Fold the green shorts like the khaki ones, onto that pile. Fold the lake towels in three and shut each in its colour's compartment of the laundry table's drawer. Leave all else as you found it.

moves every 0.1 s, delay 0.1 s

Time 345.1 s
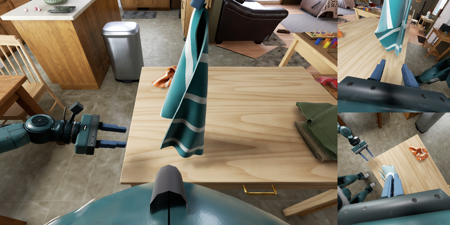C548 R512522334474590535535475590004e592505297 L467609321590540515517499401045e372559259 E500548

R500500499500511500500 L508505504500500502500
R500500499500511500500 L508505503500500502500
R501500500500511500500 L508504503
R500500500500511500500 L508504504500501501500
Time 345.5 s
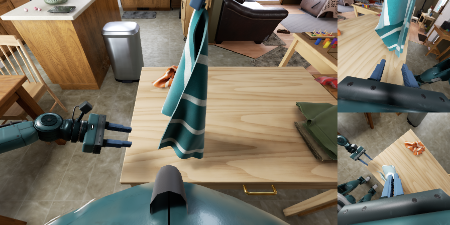C548 R512522334481590539552475582004e590501296 L471612323589543514516499401045e375561263 E500548

R500500500500511500500 L508505504499500502500
R500500500500512500500 L508505503499500502500
R500500500500511500500 L508504504500500502500
R500499500501510500500 L507504503
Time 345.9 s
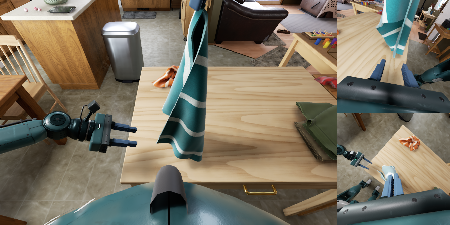C548 R512522334487590541563476573004e589499296 L474613325588545513515499401045e376562266 E500548

R500499500501509500500 L506503503500501501500
R500500499500507500500 L505502502
R500500500499505500500 L504502502500500501500
hold
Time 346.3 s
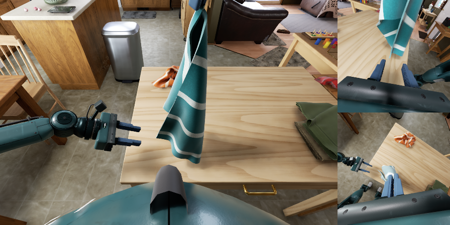C548 R512522334492590544572475564004e586497295 L477615326588546512514499401045e378564269 E500548

L500500500
hold
hold
hold
hold
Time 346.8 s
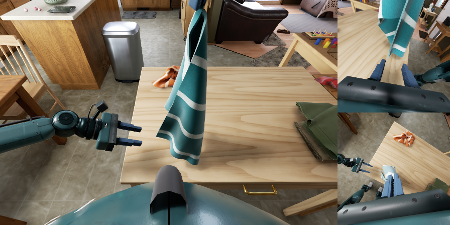C548 R512522334493590543574476563004e586496295 L477615326587547512515499401045e378563269 E500548

hold
hold
hold
hold
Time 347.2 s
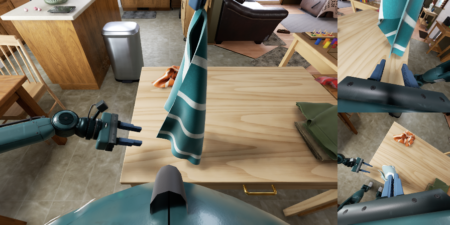C548 R512522334493590543574476563004e586496295 L477615326587547512515499401045e378563269 E500548

hold
hold
hold
hold
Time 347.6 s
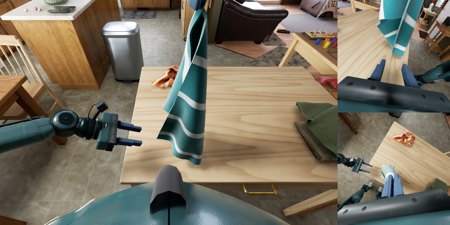C548 R512522334493590543574476563004e586496295 L477615326587547512515499401045e378563269 E500548

hold
hold
hold
L503502501
L507503501
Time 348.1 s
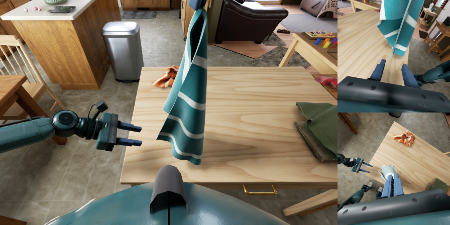C548 R512522334493590543574476563004e586496295 L477615326587547513515499401045e378563269 E500548

L511506502
L515507503
L518509503
L520510504
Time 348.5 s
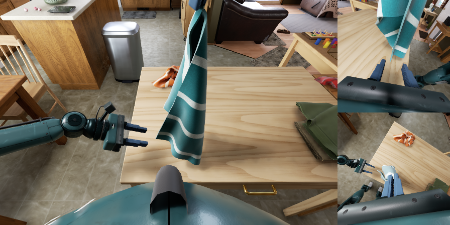C548 R512522334493590543574476563004e586496295 L483618327587547512515499401045e381566272 E500548

L521510505
L521510504e514506515
L518509504e513504514
L516508503
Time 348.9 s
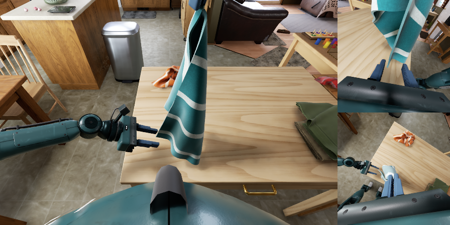C548 R512522334493590543574476563004e586496295 L491622329587547512515499401045e387569278 E500548

L512506502
L508504502
L504502502
L501501500
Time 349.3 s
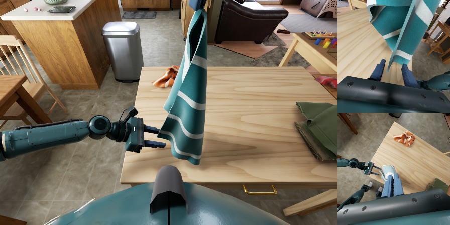C548 R512522334493590543574476563004e586496295 L496625330587547512515499401045e391571282 E500548

hold
hold
hold
hold
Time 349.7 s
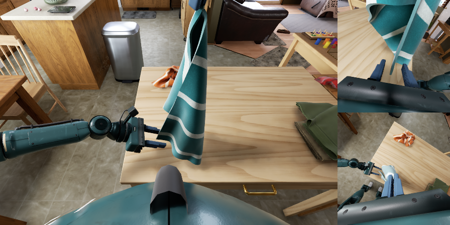C548 R512522334493590543574476563004e586496295 L496625330587547512515499401045e391572282 E500548

hold
hold
L500500500500500500460
L500500500500500500460
L500500500500500500460
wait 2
L500500500500500500464
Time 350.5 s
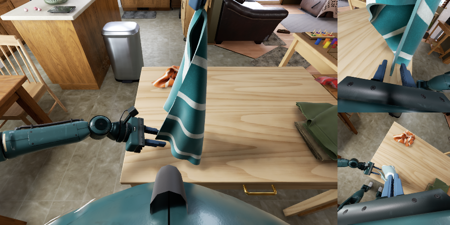C548 R512522334493590543574476563004e586496295 L496625330587547512515499401032e391571282 E500548

hold
hold
hold
hold
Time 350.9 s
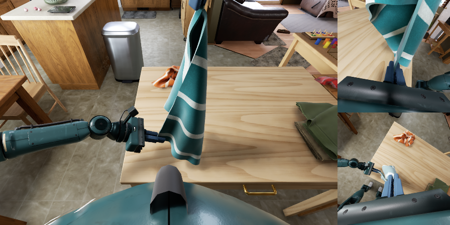C548 R512522334493590543574476563004e586496295 L496625330587547512515499401003e391571282 E500548

hold
hold
hold
hold
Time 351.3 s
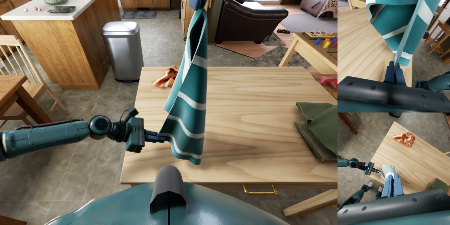C548 R512522334493590543574476563004e586496295 L496625330587547512515499401003e391571282 E500548

hold
hold
hold
hold
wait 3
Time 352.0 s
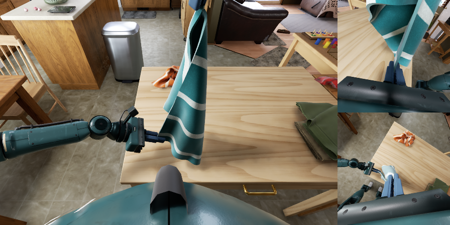C548 R512522334493590543574476563004e586496295 L496625330587547512515499401003e391571282 E500548

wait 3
B501498500
B502494500
B503489500
B505484500
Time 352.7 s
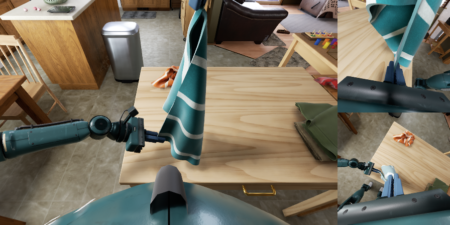C548 R512522334493590543574475563004e586496295 L496625330587547512515499401003e391571282 E500548

B506480500
B508476500
B509472500
B510469500
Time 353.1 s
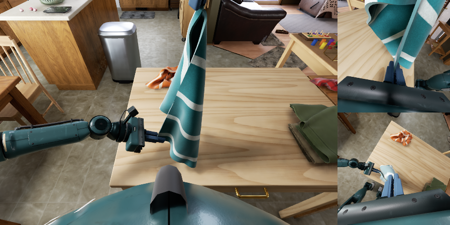C548 R512522334493590543574475563004e584496295 L496625330587547512515499401003e390572282 E500548

B510466500
B511464500
B512463500
B512463500
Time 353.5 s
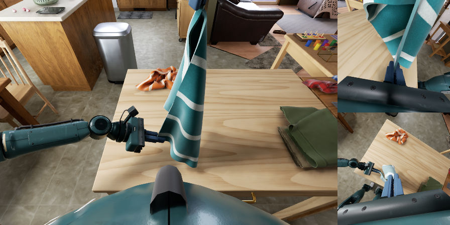C548 R512522334493590543574475563004e584496295 L496625330587547512515499401003e389572281 E500548

B511463500
B511464500
B511466500
B510468500
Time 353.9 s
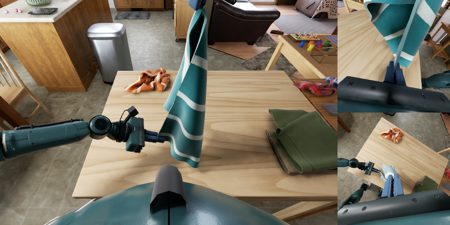C548 R512522334493590543574476563004e584496295 L496625330587547512515499401003e389571281 E500548

B509471500
B508475500
B507478500
B506482500
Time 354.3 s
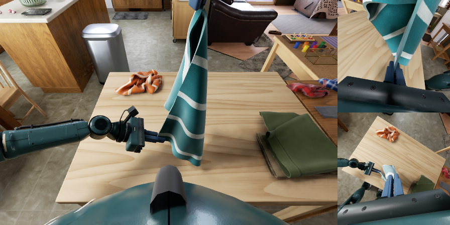C548 R512522334493590543574476563004e584496295 L496625330587547512515499401003e390571282 E500548

B504487500
B502493500
hold
hold
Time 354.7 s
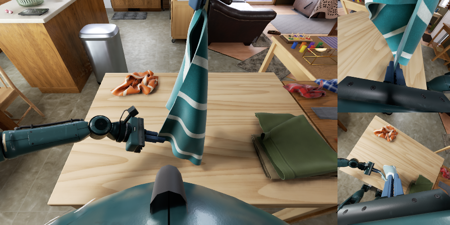C548 R512522334493590543574476563004e585496295 L496625330587547512515499401003e390571282 E500548

hold
hold
hold
hold
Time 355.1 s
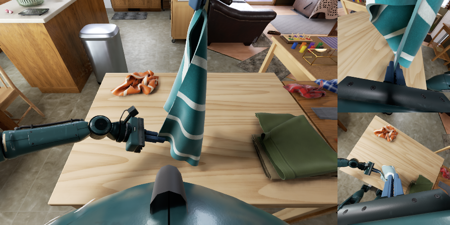C548 R512522334493590543574476563004e586496295 L496625330587547512515499401003e391571282 E500548

hold
hold
hold
hold
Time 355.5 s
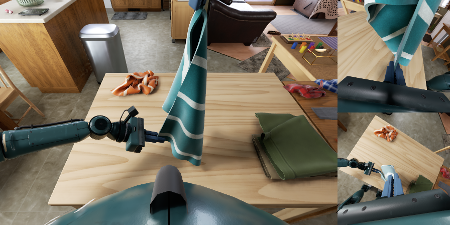C548 R512522334493590543574476563004e586496295 L496625330587547512515499401003e391571282 E500548

hold
hold
hold
hold
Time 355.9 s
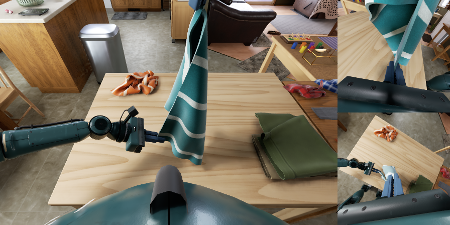C548 R512522334493590543574476563004e586496295 L496625330587547512515499401003e391571282 E500548

hold
hold
hold
hold
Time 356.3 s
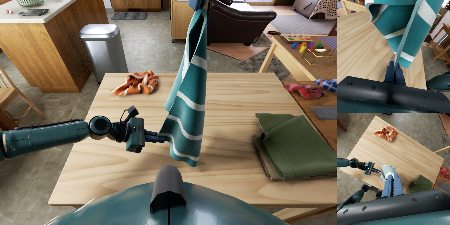C548 R512522334493590543574476563004e586496295 L496625330587547512515499401003e391571282 E500548

hold
R500500501500501501500 L495499502500500501500
R500500502 L489497504501500502500
R500500504499502502500 L483495506502500503500
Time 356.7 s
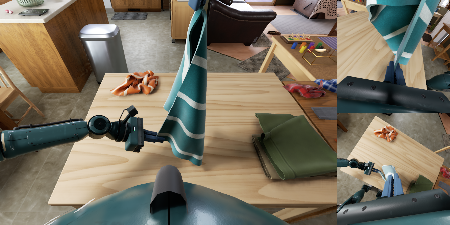C548 R512522335493590543574476562004e586496295 L495624331587548513515499401003e390571282 E500548

R499500505498503503500 L478493508502500504500
R499501506498503504500 L472491511502499505500
R499502507499503505500 L469490512503499505500
R500502508499504505500 L468489512503500505500e487484492
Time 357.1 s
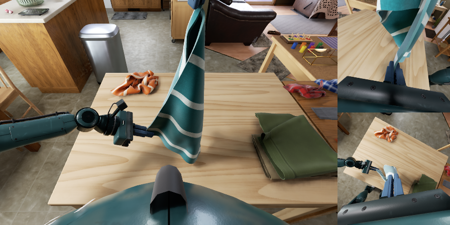C548 R512522337490591541578481560004e586497296 L484621334584553515516503401003e386566280 E500548

R500502508499504505500 L468488511503500505500e487482492
R499503508498504505500 L467487512503499506500
R499503509498504505500 L468488511503499506500
R500503509498504505500 L469488511503500506500
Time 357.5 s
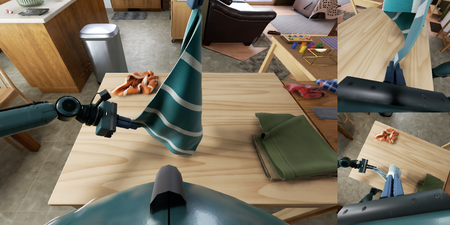C548 R512524340486591540582489556004e587500297 L470616339579559518516509402003e381559276 E500548

R500503509499504505500 L469488511504500506500
R499504509499504505500 L469486510504499506500
R499505509498504506500 L469485510504499506500
R500506508498505506500 L469484510503500507500
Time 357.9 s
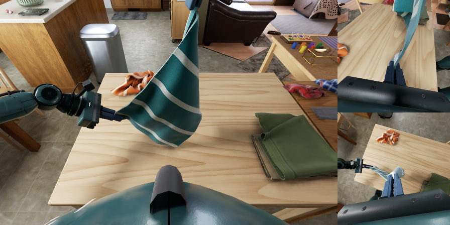C548 R511526345480590538586498550004e588503299 L455609344573565522515516402003e376553270 E500548

R500507509498505506500 L469483510503500507500
R499508509498504505500 L469483509504499507500
R499509510498504506500 L469483509504499506500e494486492
R499510510498505506500 L469481510504499506500
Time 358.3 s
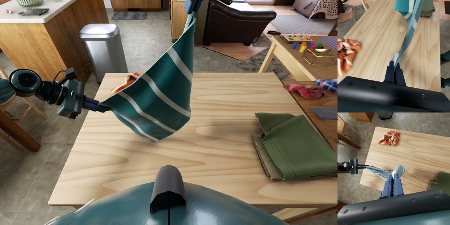C548 R511528348476590537589505545004e589505299 L443603347566571525514521403003e374550268 E500548

R499511511498505506495 L470481511504499507500
R499514511498505506500 L470481511504500508500
R499518512498506507500 L469480512505499509500
R499522512498506508500 L470480512505499509500
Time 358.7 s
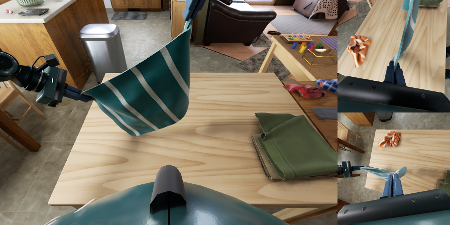C548 R510535354470588536592517536003e591511301 L428594352557576531512529405003e372544265 E500548

R499525513497506508500 L471479513505499509500
R499527513497506508500 L473478513505499509500
R499528513497507508500 L476478514505499509500
R500528513498507508500 L481478514505499509500
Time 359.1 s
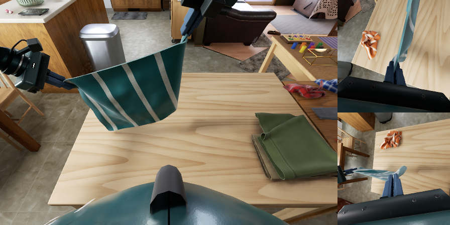C548 R510545359463586535592527528003e592517302 L417585357547580536510536407003e372542264 E500548

R500528513498506508500 L485479514505499509500
R500530513497506508500 L487480513505499510500
R499531513497506508500 L489480513505499509500
R499530512498506507500 L491481512505499508500
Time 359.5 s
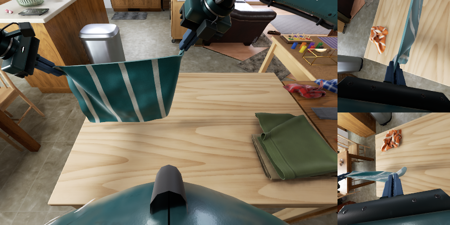C548 R509558364457583536590539518003e595525304 L411577363535583543505544410003e372540267 E500548

R499527510498505506500e503513500 L494484511504500507500
R500520507498504505500 L496488508504500506500
R500513505499503503500 L498492505503500504500
R500507502 L499496502
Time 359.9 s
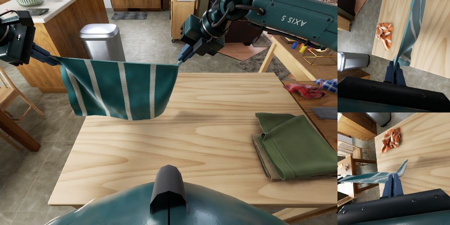C548 R509568368452580536588547511003e595531304 L408570367527584547501549413003e374537269 E500548

hold
R500500500500500501500
hold
hold
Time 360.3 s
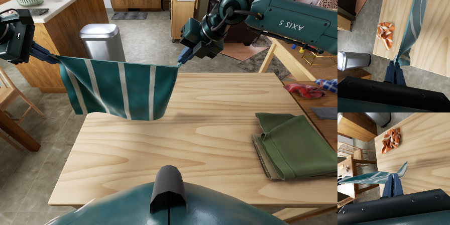C548 R509570369452580537587548510003e596533304 L408570368526584548501549413003e374537270 E500548

L500500500
hold
hold
hold
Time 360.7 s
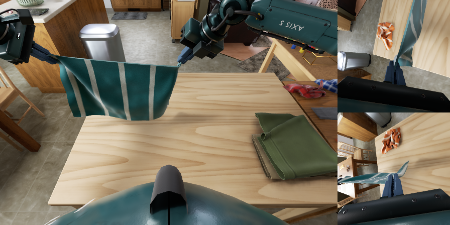C548 R509570369452580537587548510003e596533304 L408570368526584548501549413003e374537270 E500548

hold
hold
hold
hold
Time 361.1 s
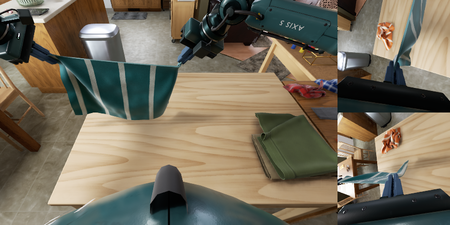C548 R509569369452580537587548511003e596533304 L408570368526584548501549413003e374537270 E500548

hold
hold
hold
hold
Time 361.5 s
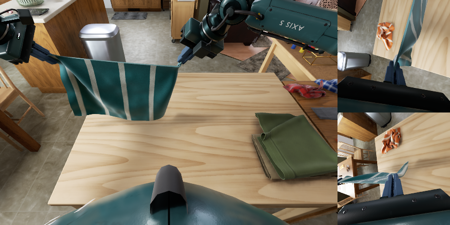C548 R509569369452580537587548511003e596533304 L408570368526584548501549413003e374537270 E500548

hold
hold
hold
hold
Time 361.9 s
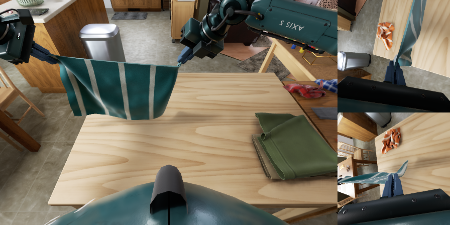C548 R509569369452580537587548511003e596533304 L408570368526584548501549413003e374537270 E500548

hold
hold
hold
hold
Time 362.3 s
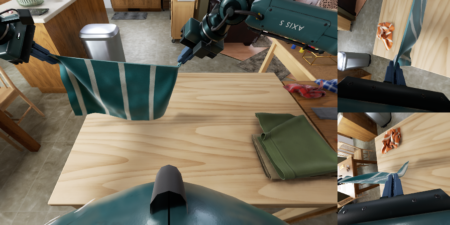C548 R509569369452580537587548511003e596533304 L408570368526584548501549413003e374537270 E500548

hold
hold
hold
hold
